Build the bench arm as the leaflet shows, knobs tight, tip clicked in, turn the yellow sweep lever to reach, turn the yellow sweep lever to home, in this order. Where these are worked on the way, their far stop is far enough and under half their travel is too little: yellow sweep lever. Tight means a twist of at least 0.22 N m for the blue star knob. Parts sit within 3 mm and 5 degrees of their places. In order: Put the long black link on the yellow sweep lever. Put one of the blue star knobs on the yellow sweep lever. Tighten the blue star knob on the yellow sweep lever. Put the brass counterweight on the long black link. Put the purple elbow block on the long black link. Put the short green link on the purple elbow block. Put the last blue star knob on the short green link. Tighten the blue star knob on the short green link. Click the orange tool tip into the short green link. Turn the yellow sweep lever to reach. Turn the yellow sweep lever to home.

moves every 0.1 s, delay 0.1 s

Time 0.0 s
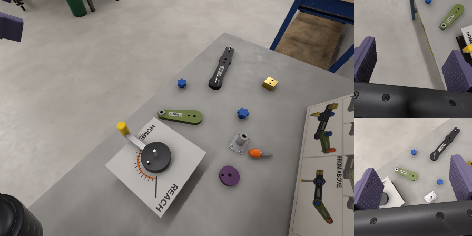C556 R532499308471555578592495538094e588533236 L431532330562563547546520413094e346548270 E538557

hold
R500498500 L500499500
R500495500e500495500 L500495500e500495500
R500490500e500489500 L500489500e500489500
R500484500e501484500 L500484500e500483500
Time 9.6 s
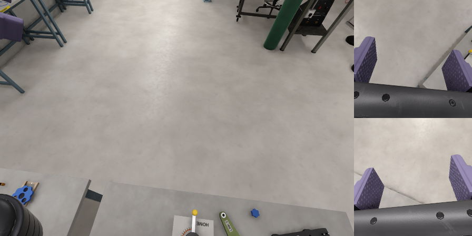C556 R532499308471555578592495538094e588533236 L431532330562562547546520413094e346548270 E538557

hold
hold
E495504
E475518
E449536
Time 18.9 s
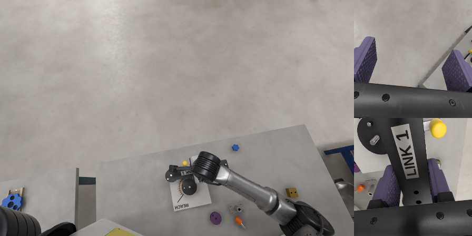C568 R514679262492600499483500598039e588642222 L406529308545563564570520431094e342545226 E520569

R494511498
hold
hold
hold
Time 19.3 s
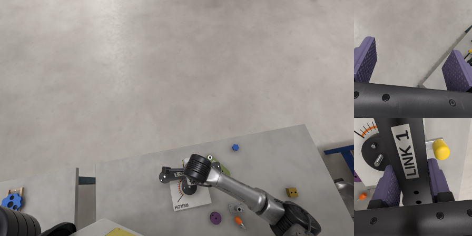C568 R512683261492600499483500598039e586643221 L406529308545563564570520431094e342545226 E520569

R494500490
R487500480
R481500471
R480500470e491506495
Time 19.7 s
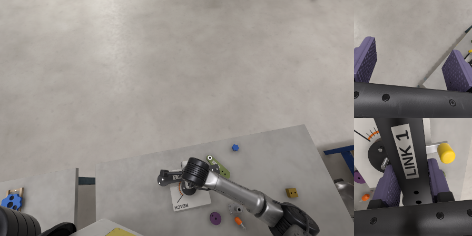C568 R508683256492600499483500598039e584645219 L406529308545563564570520431094e342545226 E520569

R482503472499499500500e494503501
R485506477e494503500
R491508487e496503497
R496510494
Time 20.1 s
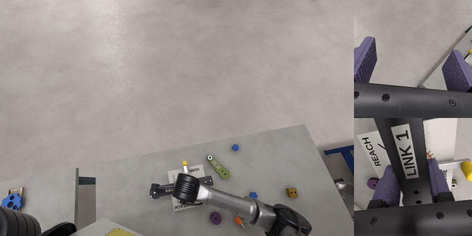C568 R501686245492600498482500598039e581647218 L406529308545563564570520431094e342545226 E520569

R500510500
R501510500
hold
hold
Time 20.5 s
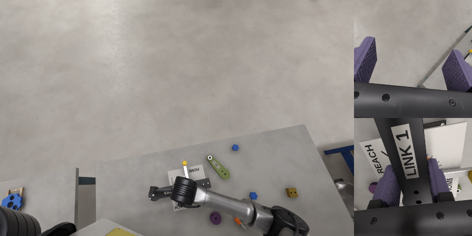C568 R501690244492600498482501598039e581647217 L406529308545563564570520431094e342545226 E520569

hold
hold
R500508500
R500516500
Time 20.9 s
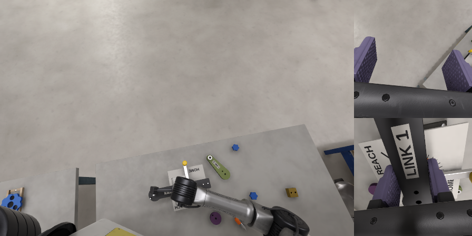C568 R501691244492600498482501598039e581647217 L406529308545563564570520431094e342545226 E520569

R500516500
R501510501501500500500
hold
R501501501
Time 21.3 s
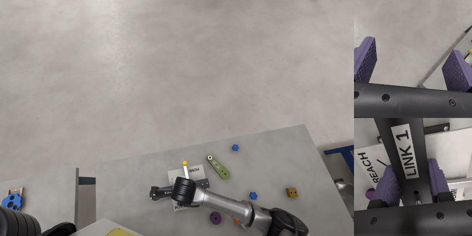C568 R501696244492600499482500598039e581648216 L406529308545563564570520431094e342545226 E520569

hold
hold
R501502501500500500514
R501502501500500500512
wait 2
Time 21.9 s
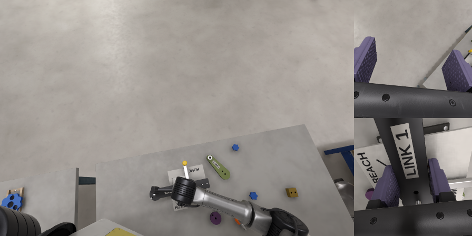C568 R501696245492600499482500598051e581648216 L406529308545562564570520431094e342545226 E520569

R500500499
hold
hold
hold
R500488500
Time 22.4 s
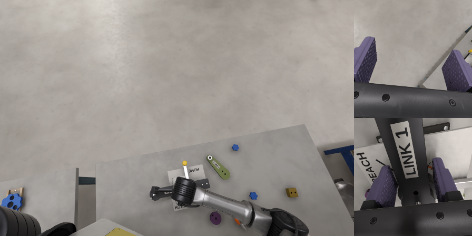C568 R501696244492600499482500598051e581648216 L406529308545563564570520431094e342545226 E520569

R501475501500500500509
R506466505500498500500
R514466510500495500500
R528475518500490499500
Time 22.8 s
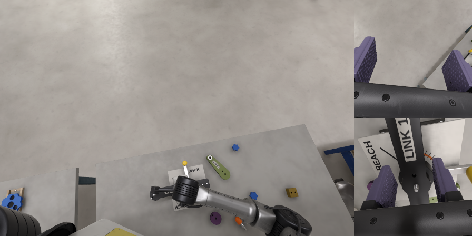C568 R504684246491600498479500598051e584645220 L406529308545563564570520431094e342545226 E520569

R539488525500485498500
R548500531500480498500e536472510
R551509533500476499500
R551516533501475499500
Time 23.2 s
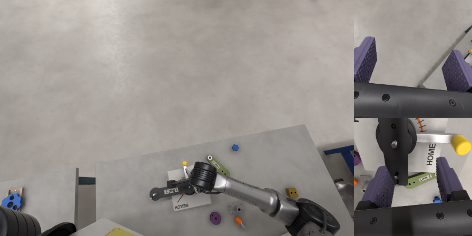C568 R522683258494600497453500588060e598634224 L406529308545563564570520431094e342545226 E520569

R550519533501474498500
R549522533501474498500
R548524532502474499500
R549526531502474499500
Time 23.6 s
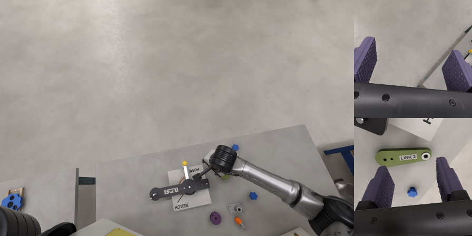C568 R543692272497600497424500565060e608624227 L406529308545562564570520431094e342545226 E520569

R548526531502474499500
R548526532502474499500
R547527531502475499500
R545526530502479499500
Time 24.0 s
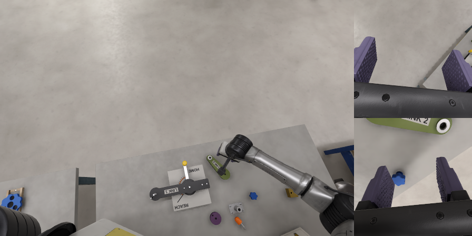C568 R563703285500600499406500533060e610619230 L406529308545563564570520431094e342545226 E520569

R541525527501485500500
R533519522501491500500
R523513515
R511507507
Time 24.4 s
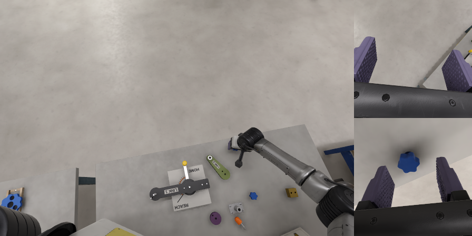C568 R578711294500600500402500518060e607619234 L406529308545563564570520431094e342545226 E520569

hold
R500500500
hold
R500502500
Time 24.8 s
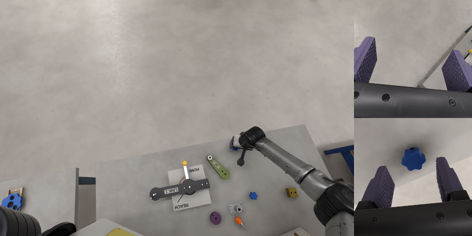C568 R578712295500600500402500518060e607619234 L406529308545563564570520431094e342545226 E520569

R499512499
R498523498500500500472
R498525499
R500520500
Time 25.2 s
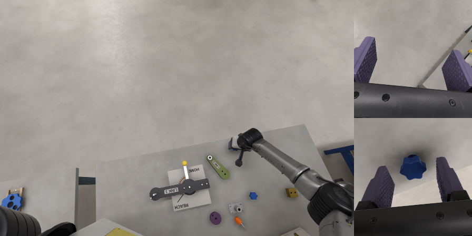C568 R578719294500600500402500518060e603623235 L406529308545563564570520431094e342545226 E520569

R500512500
hold
hold
R500499500500499500483
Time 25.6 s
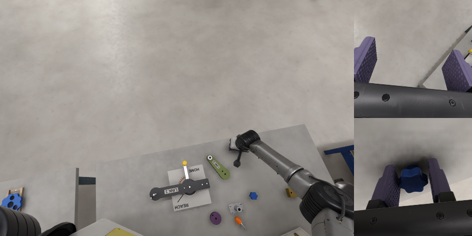C568 R578723294500600500402500518035e601624235 L406529308545563564570520431094e342545226 E520569

hold
R500500500500500500500
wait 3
R500489500
R499477499
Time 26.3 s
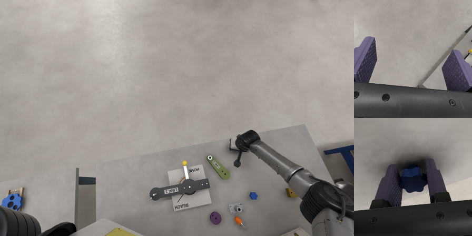C568 R578722294500600500402500518035e602624235 L406529308545563564570520431094e342545226 E520569

R493465495500496500500
R483459488499491500500
R471459479499484500500
R462463472500477500500
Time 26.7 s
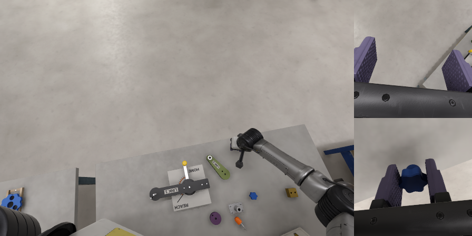C568 R573707291500600500400500509035e611616232 L406529308545562564570520431094e342545226 E520569

R456469467500472500500
R453473465499470500500
R452477464499470500500e498500504
R451480464499470500500
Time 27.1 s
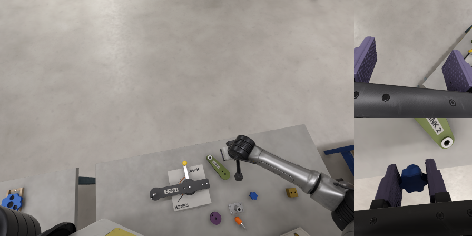C568 R552693276500600500406500465035e613613232 L406529308545562564570520431094e342545226 E520569

R451482463499470500500
R450482464500470500500
R451482464500471500500
R451483464499472500500
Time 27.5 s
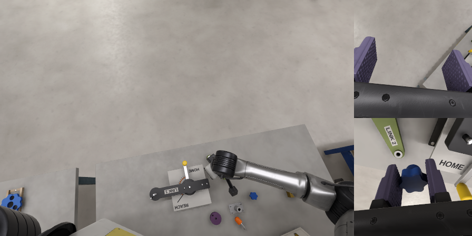C568 R534686262500600501426501432035e607615239 L406529308545563564570520431094e342545226 E520569

R454486467499478500500
R459491470499484500500
R470500478500491501500
R482507486
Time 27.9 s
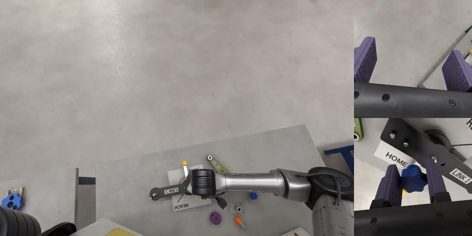C568 R516681249500600500449500414035e595620247 L406529308545563564570520431094e342545226 E520569

R493507494500499500500
R498503498
hold
hold
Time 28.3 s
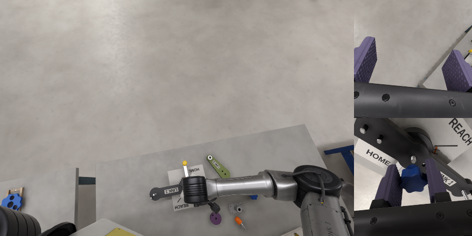C568 R513683247500600500451500413035e593622247 L406529308545563564570520431094e342545226 E520569

R500504500
R500508499
R500509499
R500508500
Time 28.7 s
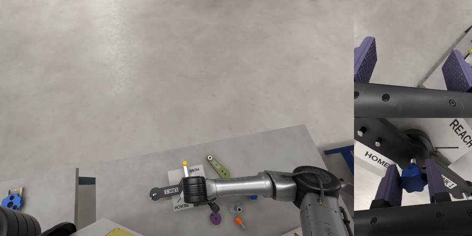C568 R513686246500600500451500413035e593623246 L406529308545563564570520431094e342545226 E520569

R500509501
R500511500
R500508500
R500503500
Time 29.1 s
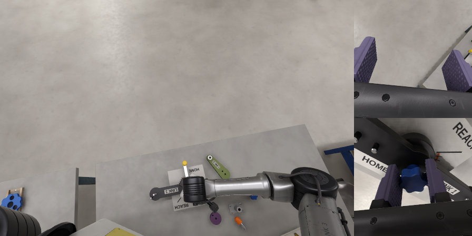C568 R513690247500600500451500413035e592624245 L406529308545563564570520431094e342545226 E520569

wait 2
R500501501
R500502501500504500500
R499502501500522500500e502513484
R499502501500542500500
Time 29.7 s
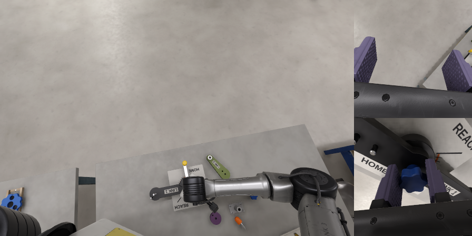C568 R513690246500600500441500420035e592626243 L406529308545562564570520431094e342545226 E520569

R499502501500553500500
R500502501500555500500
R500502501500555500500e497523467
R500502501500555500500
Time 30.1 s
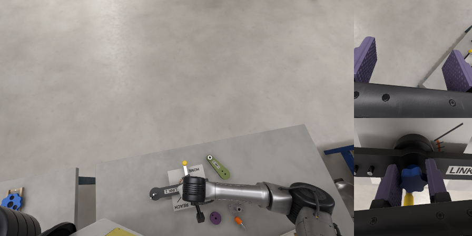C568 R513690246500600500404500473035e592635230 L406529308545563564570520431094e342545226 E520569

R500502502500555500500
R500502502500555500500e491521467
R500502501500555500500
R501502501500555500500e492513477
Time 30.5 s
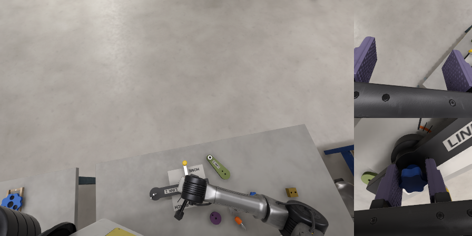C568 R513690246500600500413500549035e589643217 L406529308545563564570520431094e342545226 E520569

R501502501500555500500e497504491
R501502501500555500500e499500499
R501502501500555500500e500500501
R501502501500556499500e499501499
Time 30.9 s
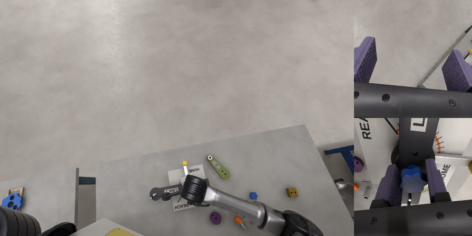C568 R512690247500600500483500599035e588645215 L406529308545563564570520431094e342545226 E520569

R501502501500556499500e499501499
R501502501500555500500e500500500
R501502500500555500500e501499501
R501502500500555500500e499501497
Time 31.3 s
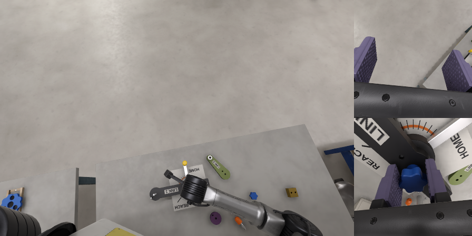C568 R512690247500600500550500587035e588645215 L406529308545563564570520431094e342545226 E520569

R501501500500555500500e499502496
R501501500500555500500e499501499
R501501500500555500500e500499501
R501501500500555500500e499500499
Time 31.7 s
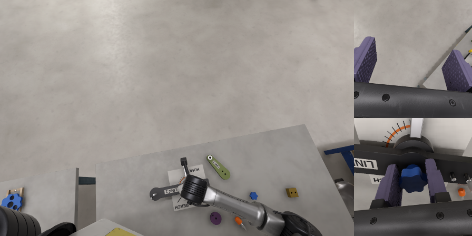C568 R513690247500600500597500526035e588645214 L406529308545563564570520431094e342545226 E520569

R500501500500554500500e499502497
R500501500500555500500e499501498
R500501500500555500500e500500501
R500501500500554500500e501499502
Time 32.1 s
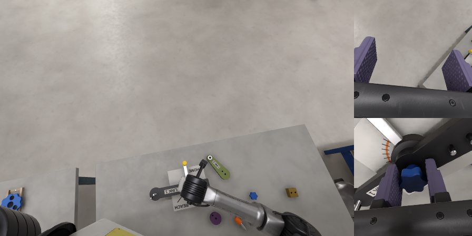C568 R513690247500600500586500449035e587645213 L406529308545563564570520431094e342545226 E520569

R500501500500554500500e500500501
R500501500500551500514e496504492
R500501500500533500510
R500501500500513500500
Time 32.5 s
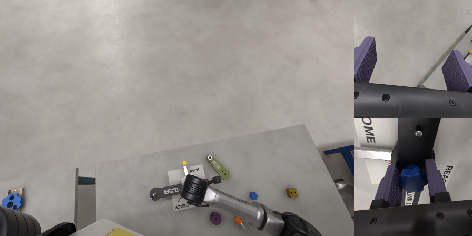C568 R513690247500600500530500405035e586647211 L406529308545563564570520431094e342545226 E520569

hold
hold
hold
hold
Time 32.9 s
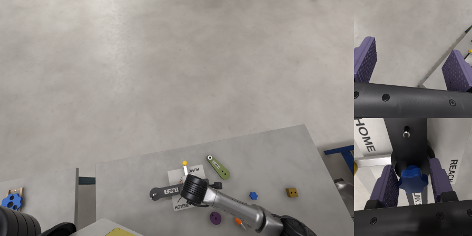C568 R513690247500600500526500403045e586647211 L406529308545563564570520431094e342545226 E520569

hold
R499500500500477500500
R499500500500454500500
R501500502500443500500e514479536
R501500500500442500500
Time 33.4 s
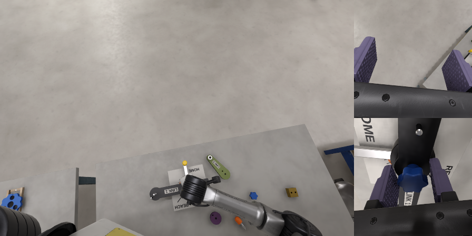C568 R512690247500600500563500422045e590642220 L406529308545563564570520431094e342545226 E520569

R500500500500443500500
R499500499499443500500
R500500500499443500500e504476535
R501499501500443500500
